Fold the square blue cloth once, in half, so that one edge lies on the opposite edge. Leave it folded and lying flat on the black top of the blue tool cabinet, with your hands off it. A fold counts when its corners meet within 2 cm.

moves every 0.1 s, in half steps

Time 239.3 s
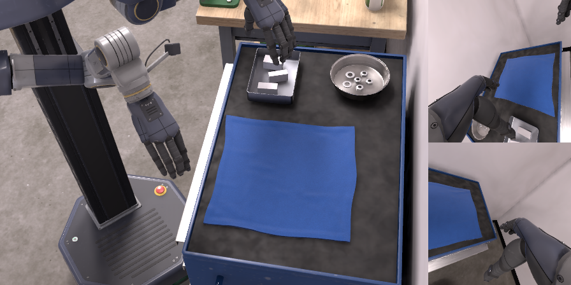C552 R459737429500600500555500416096t515488623i521606624m504606625r487607622l472604602e413740495 L510727492500600500445500584095t515512623i521394624m504394625r487393622l472396602e494728572

R496498501t500501500i500499500m500499500r500499500 L496498501t500499500i500501500m500501500r500501500
R500502498500496500500t500509501i500491501m500491500r500491500l500493504 L494502499500498500500t500491501i500509501m500509500r500509500l500507504
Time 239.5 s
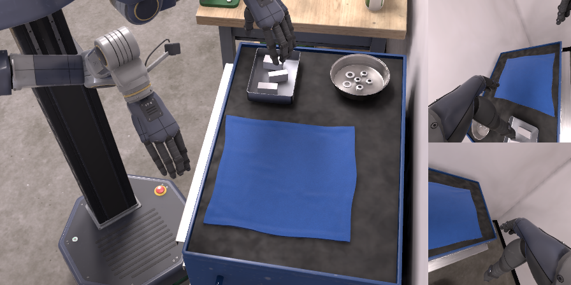C552 R459737429500600500555500416096t515489623i521604625m504606625r487606622l472604602e413740495 L510727492499600500445500584095t515511623i521396625m504394625r488394622l472396602e494728572

R503506495500492500500t500511501i500487501m500488500r500488500l500491505 L491506497500494500500t500489501i500513501m500512500r500512500l500509505
R513514490500484498500t500515501i500486501m500488500r500488500l501491504 L485518492500486498500t500485501i500514501m500512500r500512500l500509504
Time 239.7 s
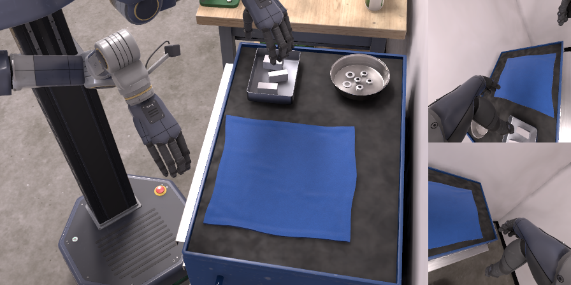C552 R460738428500600500558500419083t515497624i521594625m504597625r487597622l472597606e413740495 L509729492500600500442500582083t515503624i521405625m504404625r488403622l472403606e494728572

R522522484500472498500t500513500i500488500m500488500r500488500l501490504 L476530490500480498500t500487500i500512500m500512500r500512500l501510504
R527530481500466498500t500513500i500489500m500488500r500488500l500492503 L474538488500476498500t500487500i500511500m500512500r500512500l501508503
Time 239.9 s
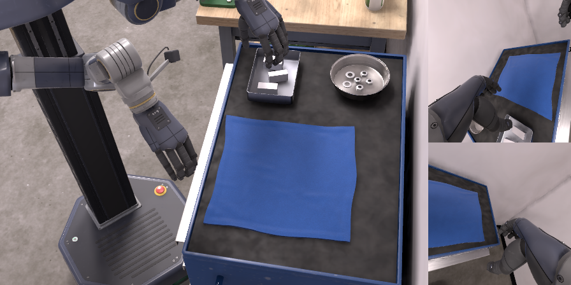C552 R463741426500600500568500426068t515506624i521587626m504590625r488590622l473592608e414741493 L507733491500600500436500576067t515494624i521413626m504411625r488410622l472408608e494729572

R529534479500464498500t500513500i500489500m500488500r500488500l500490502 L471544486500474498500t500487500i500511500m500512500r500512500l500510502
R529538479500464498500t500505500i500495500m500489500r500489500l500489500 L471550484498472500500t500495500i500505500m500511500r500511500l500512500
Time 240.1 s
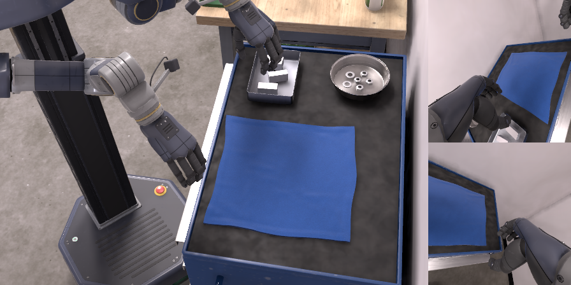C552 R467746424500600500577500437053t515513624i521580626m504582625r488582622l473585610e414742490 L504738489501600500428501569052t515487624i521420626m504418625r488418622l473415610e493731571

R531544479498464498500t500503500i500495500m500495500r500495500 L471556486498472500500t500497500i500505500m500505500r500505500e499514494
R531550479498464498500t500502500i500497500m500496500r500497500l500497499 L471566486500474498500t500498500i500503500m500504500r500504500l500502499e500518490
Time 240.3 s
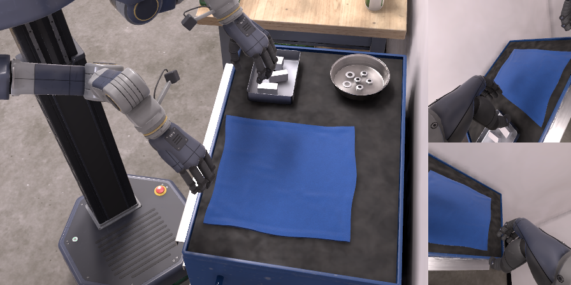C552 R470750422500600499584499445050t515514624i521579626m504578625r488578622l473580609e414743487 L502743488500600499422501563049t515486624i521421626m504422625r488422622l473421609e493732571

R531556479500464498500t500503500r500499500l500499500 L469574487500474498500t500497500i500503500l500501500e502526486
R529560479500466498500t500504500i500497500m500498500 L469578487500476498500t500496500i500503500m500502500l500500501e501530482
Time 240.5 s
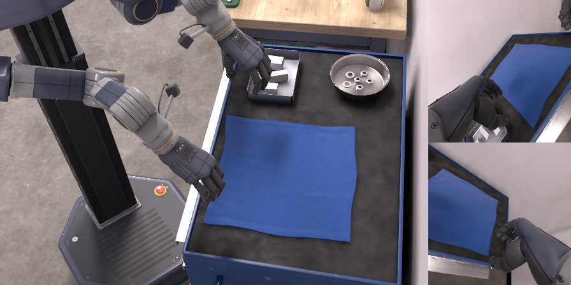C552 R475758419501600499592499461046t515516624i521577626m504577625r488578622l473579609e415745483 L498754486501600499415502553045t515484624i521423626m504423625r488423622l473421609e494735569

R527560479500470498500t501514498i500492499m500495499 L473578486500476498500t501486498i500508499m500505499l500501500e501534480
R523552482500474498500t500501500i500500499m500499500 L476568488500480500500t500499500i500500499m499500500e503530479
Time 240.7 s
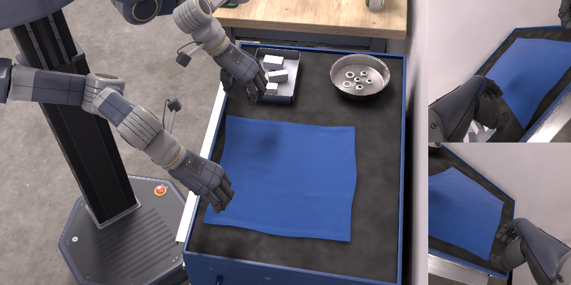C552 R478764416501600500596499471036t516523624i521572625m504574625r488577622l473579609e414747480 L495763484502600499411502545035t516477624i521428625m504426625r488423622l473422609e494739567

R518544487500480498500i500502500m500501500 L480556491500484500500i500498500m500499500
R511532492500486498500 L485540494500490498500
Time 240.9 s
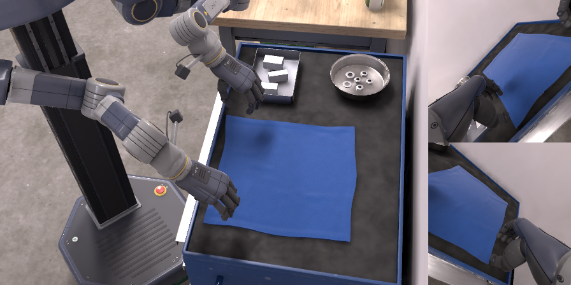C552 R480768415501600500597499477040t515520624i521575625m504575625r488577622l473579609e414748477 L494767483502600499409502541039t515480624i521425625m504425625r488423622l473422609e494742565

R505518495500490498500 L489524498500494498500
R502508498 L492512499500496500500
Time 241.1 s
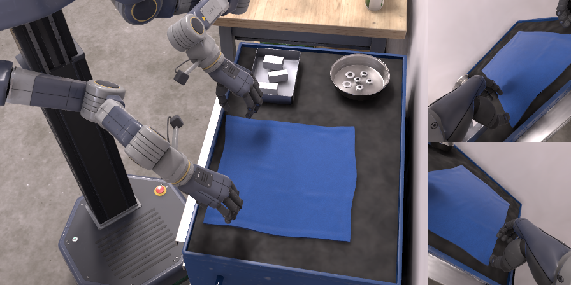C552 R481771414502600500598498481043t515518624i521576625m504576625r488577622l473579609e414748476 L493771483502600499408502539043t515482624i521424625m504424625r488423622l472422609e494744564

hold
hold
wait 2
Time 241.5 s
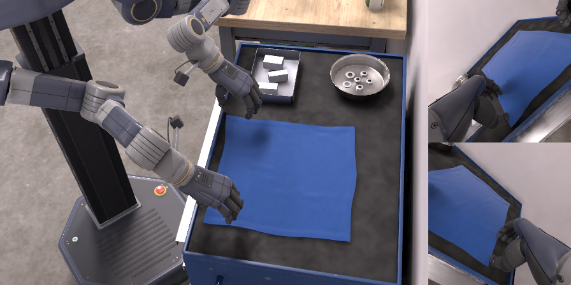C552 R481771414502600500598498481044t515518624i521576625m504576625r488577622l473579609e414748475 L493771483502600499408502538043t515482624i521424625m504424625r488423622l472422609e494744563

hold
R494498501 L496496501
hold
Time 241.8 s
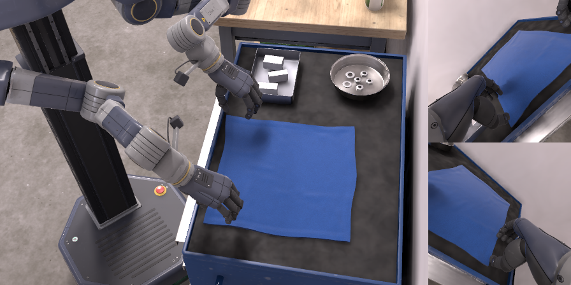C552 R481771414502600500598498481044t515518624i521576625m504576625r488577622l473579609e414749476 L493771483502600499408502538043t515482624i521424625m504424625r488423622l472422609e494744563

hold
L496500501
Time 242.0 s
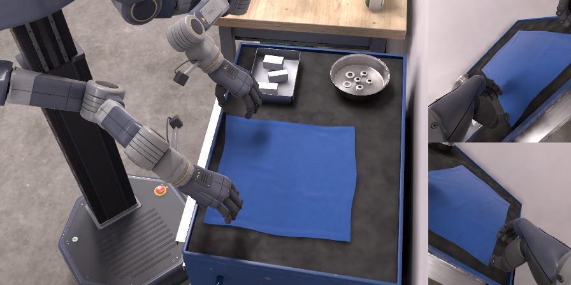C552 R481771414502600500598498481044t515518624i521576625m504576625r488577622l473579609e414749476 L493771483502600499408502538043t515482624i521424625m504424625r488423622l472422609e494744563

R496508503 L496510503
R497520505500498498500e497506507 L497522505
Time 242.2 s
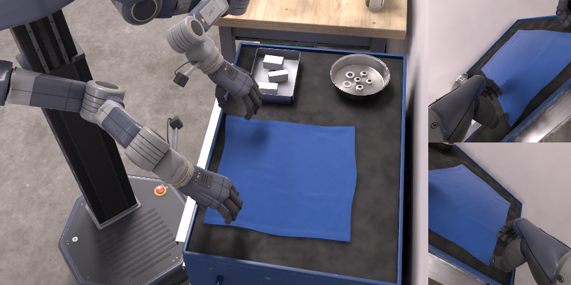C552 R480772415502600500598498482044t515518624i521576625m504576625r488577622l473579609e414749476 L493772483502600499408502538043t515482624i521424625m504424625r488423622l472422609e493744564

R497530505 L495532505
R496536503 L494536503
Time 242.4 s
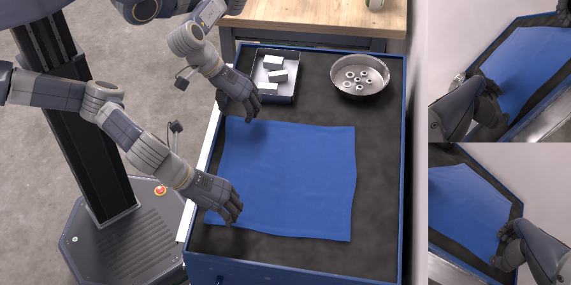C552 R481776415503600500598497482044t515518624i521576625m504576625r488577622l473579609e413750477 L492776483502600499408502538043t515482624i521424625m504424625r488423622l472422609e491746565

R496534503 L496532503
R496526501 L496526501
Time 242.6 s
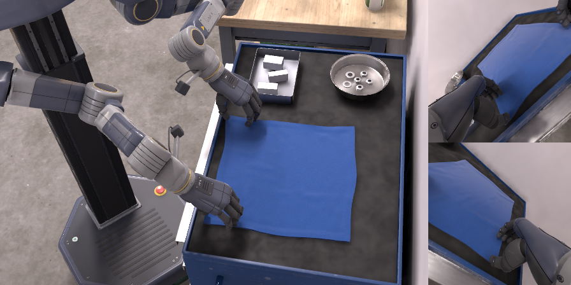C552 R480780415503600500598497482044t515518624i521576625m504576625r488577622l473579609e412752477 L492780484502600500408502538043t515482624i521424625m504424625r488423622l472422609e489747567

R496518501 L496518501
R498510500 L498510500
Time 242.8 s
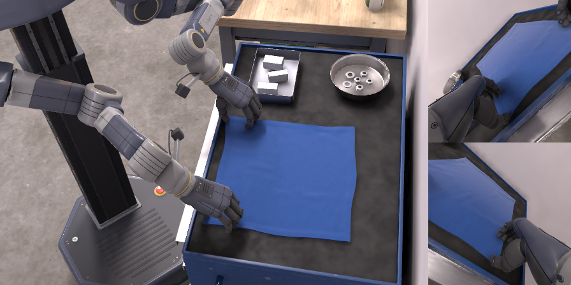C552 R480782415503600500598497482044t515518624i521576625m504576625r488577622l473579609e411754477 L492782483502600499408502539043t515482624i521424625m504424625r488423622l472422609e488748568

hold
hold
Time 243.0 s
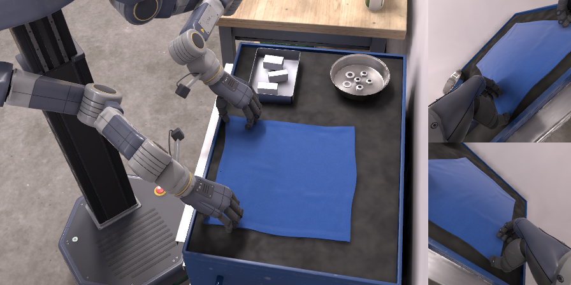C552 R480782415503600500598497482044t515518624i521576625m504576625r488577622l473579609e411754477 L492782484502600499408502538043t515482624i521424625m504424625r488423622l472422609e488748568

R498502500 L498502500t500501500
Rt500499500
hold
R496502501 L498504500
R496504501
hold
R498504500
L498504500
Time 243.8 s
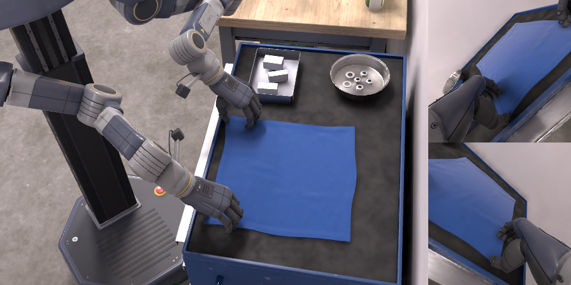C552 R480782415503600500598497482044t515517624i521576625m504576625r488577622l473579609e411754477 L492782483502600499408502538043t515482624i521424625m504424625r488423622l472422609e488748568

hold
Rt500503500i500496500m500496500r500496500l500496500 Lt500497500i500504500m500504500r500504500l500505500
Rt500505500i500495500m500495500r500495500l500495500 Lt500496500i500505500r500505500l500506500
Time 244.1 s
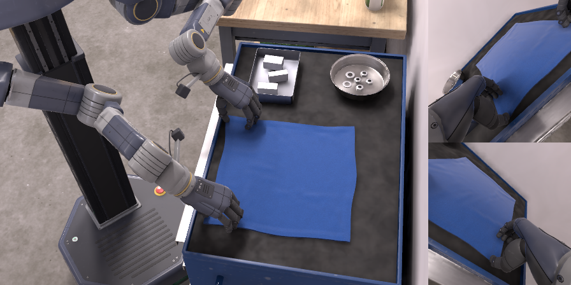C552 R480782415503600500598497482043t515518624i521576625m504576625r488577622l473578609e411754477 L492782483502600499408502538042t515482624i521424625m504424625r488424622l472423609e488748568

Ri500495500r500495500l500495500 Li500505500m500505500r500505500l500506500
Ri500495500m500495500r500495500l500495500 Lt500496500i500505500m500505500r500505500l500505500
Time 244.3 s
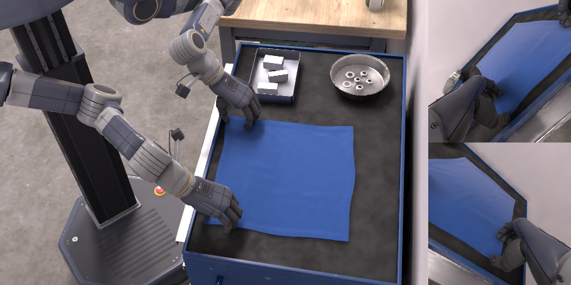C552 R480782415503600500598497482037t515520624i521572625m504572625r488573622l472574609e411754477 L492782483502600499408502538038t515481624i521428625m504428625r488428622l472427609e488748568

Rt500504500i500495500m500495500r500495500l500495500 Lt500496500i500505500r500505500l500505500
Rt500504500i500494500r500495500l500495500 Lt500496500i500505500m500505500r500505500l500505500
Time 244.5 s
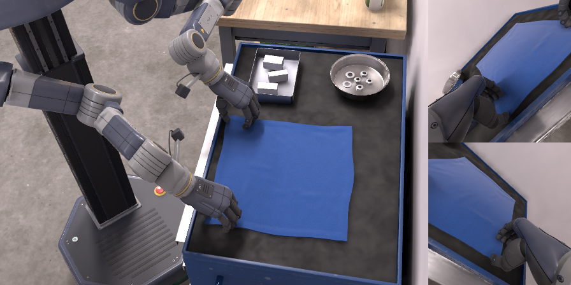C552 R480782415503600500598497482033t515521624i521569626m504569625r488570622l472571609e411754477 L492782483502600499408502538034t515480624i521430626m504430625r488431622l472430609e488748568

Rt500504500i500494500m500495500r500495500l500495500 Lt500501500i500506500m500505500r500505500l500505500
Rt500505500i500494500m500496500r500495500l500495500 Li500506500r500505500l500505500
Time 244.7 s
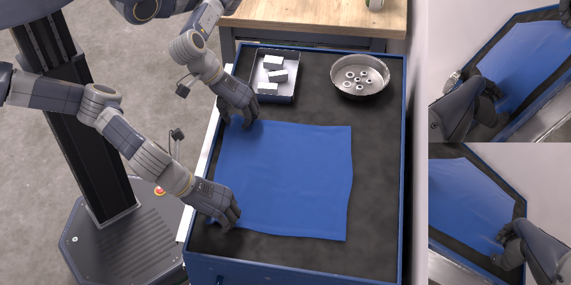C552 R480782415503600500598497482029t515523624i521566626m504567625r488567622l472568609e411754477 L492782483502600499408502539031t515480624i521433626m504433625r488434622l472433609e488748568

Rt500505500i500494500m500496500r500495500l500495500 Li500506500m500505500r500505500l500505500
Rt500505500i500494500m500496500r500494500l500495500 Li500506499m500504500r500505500l500505500
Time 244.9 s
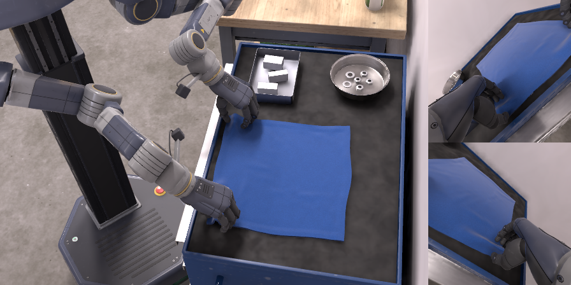C552 R480782415503600500598497482023t515525624i521563626m504564625r488563622l472565609e411754477 L492782483502600499408502538029t515480624i521436626m504436625r488437622l472437609e488748568

Rt500505500i500493500m500496501r500495500l500495500 Li500507499m500504500r500505500l500505500
Rt500506500i500493499m500496500r500494500l500495500 Li500506500m500504500r500505500l500505500
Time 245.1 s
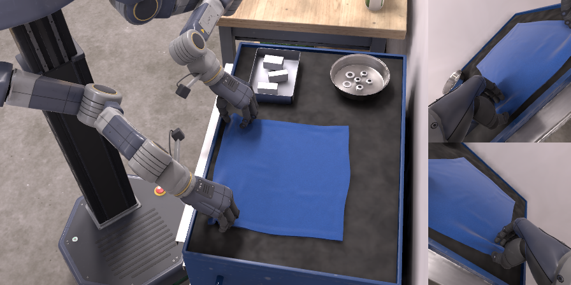C552 R480782415503600500598497482020t515527625i521560626m504562625r488561622l472563609e411754477 L492782483502600499408502538027t515481624i521439625m504438625r488439622l472439609e488748568

Rt500506500i500493499m500495500r500494500l500495500 Lm500504500r500505500l500505500
Rt500506500i500493500m500495500r500494500l500495500 Li500505500m500504500r500505500l500505500
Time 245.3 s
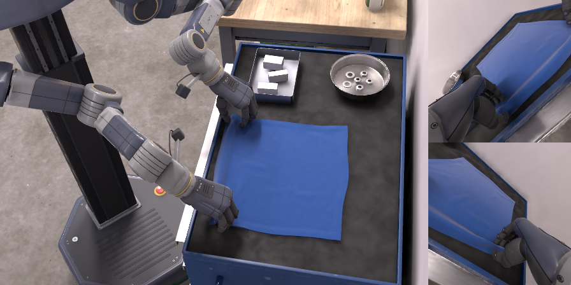C552 R480782415503600500598497482013t515530625i521556626m504559625r488557622l472559609e411754477 L492782483502600499408502538024t515480624i521442626m504440625r488443622l472442609e488748568

Rt500506500m500496500r500494500l500495500 Li500507499m500504500r500505500l501505500
Rt500506500i500494499m500495500r500494500l500495500 L496504503500500500500m500504500r500506500l501505500
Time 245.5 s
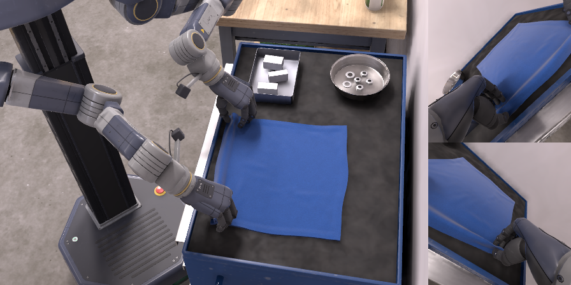C552 R480782415503600500598497482006t515533625i521553626m504555625r488553622l472555609e411754477 L492782483502600499408502538021t515480624i521445626m504443625r488446622l472446609e488748568

Rt500507499i500494498m500495500r500494500l501495500 Li500506499m500504500r500506500l500505500
Rt500503499m500495500l501495500 Li500505499m500504500r500505500l500504500
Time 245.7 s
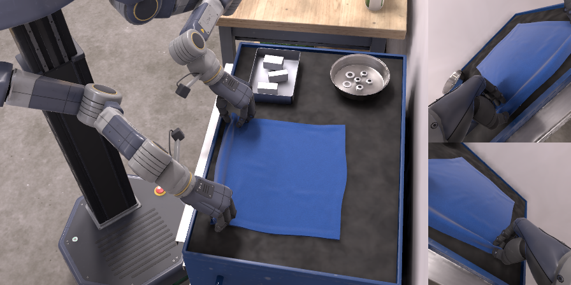C552 R480782415503600500598497482004t515533625i522552626m504553626r487549622l472552609e411754477 L492782483502600499408502538017t515480624i521448625m504446625r488450622l472449609e488748568

Ri499497499m500494500 Lm500504500
Ri499498499m500494499 Li500504499m500504500
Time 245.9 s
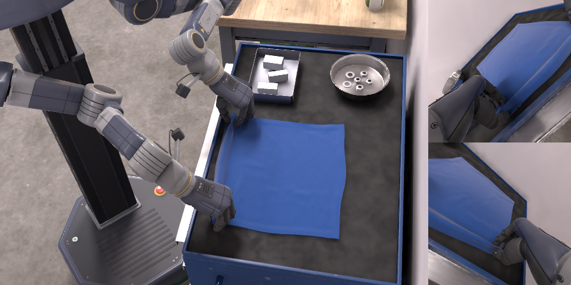C552 R481782415503600500598497482004t515533625i522551626m504552626r488547622l473550609e411754477 L492782483502600499408502538015t515480624i521451625m504449625r488453622l472451609e488748568

Rt502519495i498491497m500496498 Lm500504500
Rt504533487i498484493m501494495 Lm500504501
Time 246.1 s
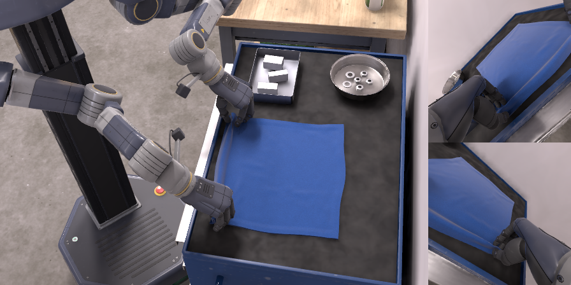C552 R481782415503600500598497482003t515532625i521551626m504550626r488547622l473549609e411754477 L492782483502600499408502538013t515480624i521452625m504450625r488453622l472451609e488748568

Rt505542479i498478489m501491493 Lt501481497i499505498m500502499
Rt505542479i497478489m501489494 Lt503467491i498512494m500505496
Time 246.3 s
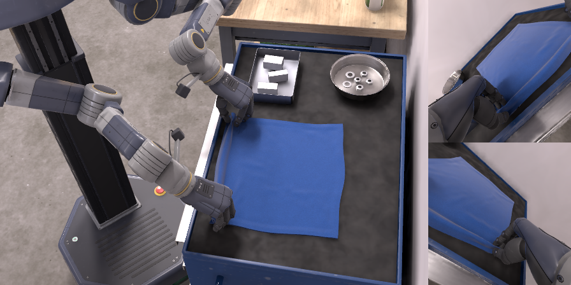C552 R480782415503600500598497482001t515535625i522550626m505551625r488547622l473549609e411754477 L492782483502600499408502538008t515478624i521454624m504453625r488453622l472451609e488748568

Ri497478489 Lt505458484i497517491m501508495
Rt505540479 Lt504464485i497518491
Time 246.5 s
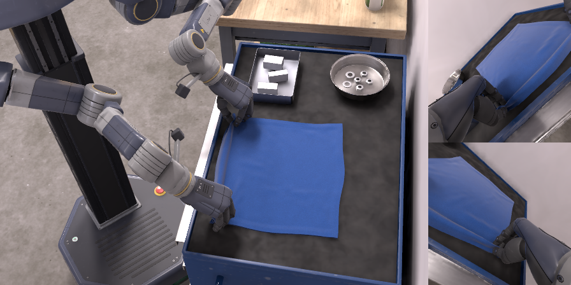C552 R480782415503600500598497482000t515536625i522552626m505551626r488547622l473549609e411754477 L492782483502600499408502539001t515470623i521454624m504454623r488453622l472451609e488748568

Lt504465484i498519490m500509496
Lt504464484i497519490
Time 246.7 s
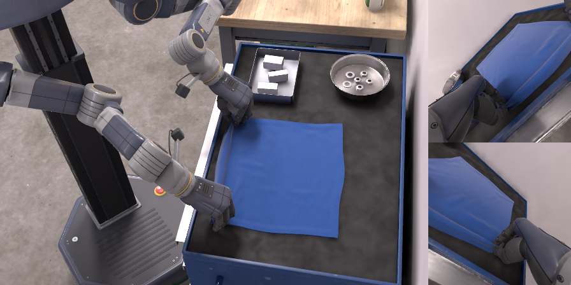C552 R480782415503600499598497482000t515536625i521552626m506552626r488547622l473549609e411754477 L492782484502600499408502538000t516469624i521454624m507453624r488453622l472451609e488748568

Lt504463483m498510495
hold
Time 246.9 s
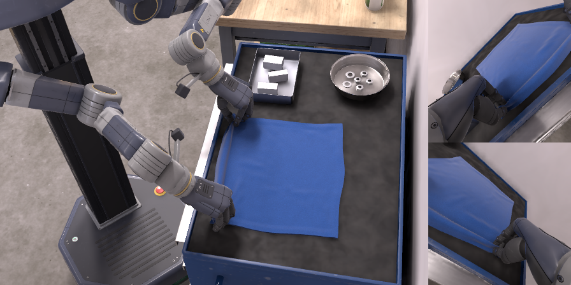C552 R480782415503600500598497482000t515536625i521552626m506552626r488547622l473549609e411754477 L492782483502600499408502538000t515469624i521454624m505454624r488453622l472451609e488748568

R498496500 L500496500500500498500t504462483
R498484500 L500484500e508490497
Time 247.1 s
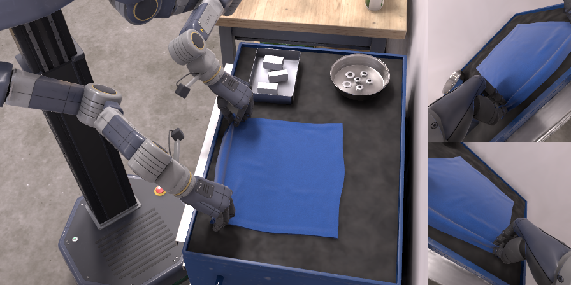C552 R480781415503600500598497482000t515536625i521552626m506552626r488547622l473549609e411754477 L492782483502600499408503538000t515469624i521454624m504455625r488453622l472451609e488748568

R500460500499500496500 L502462500499500496500e516484489
R504438499499500494500 L502440500499500492500t504462482e525482482
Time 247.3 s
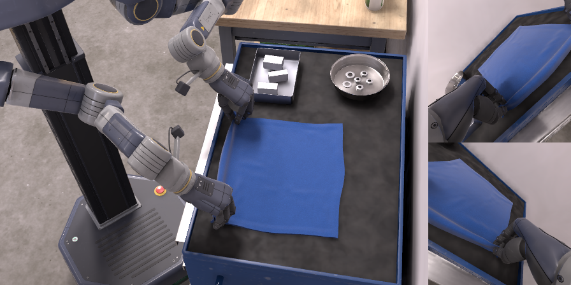C552 R481779415503600500598497482000t515536625i521552626m506552626r488547622l473549609e412752477 L493780483503600499408503538000t515468624i521453625m504454625r488453622l472451609e490746567

R506428499499500492500 L504428499497500492500e527482477
R510428496499500492500 L508428499497500492500e527476479
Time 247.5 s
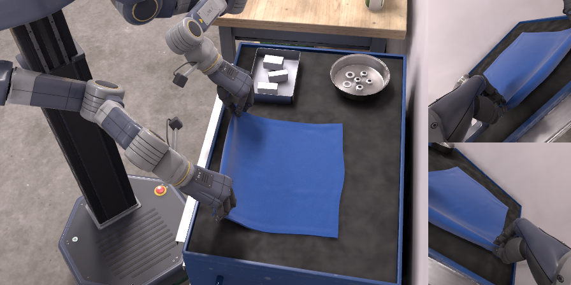C552 R482770415507600499598493482000t515536625i521552626m506552626r488547622l473549609e414749477 L494770483506600497408507538000t515468624i521453625m504454625r488453622l472451609e493744565

R512436496499500492500 L512436498499500492500e530460485
R512446498499500494500 L514446498499500494500e526446496
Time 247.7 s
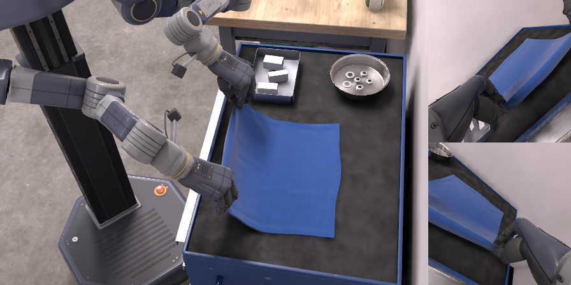C552 R483764415509600499598491482000t515536625i521552626m506552626r488547622l473549609e416745476 L495764483509600496408509538000t515468624i521453625m504454625r488453622l472451609e496740563

R510456498499500494500 L512458498497500494500e517442505
R508464499 L508466499497500494500e511444508
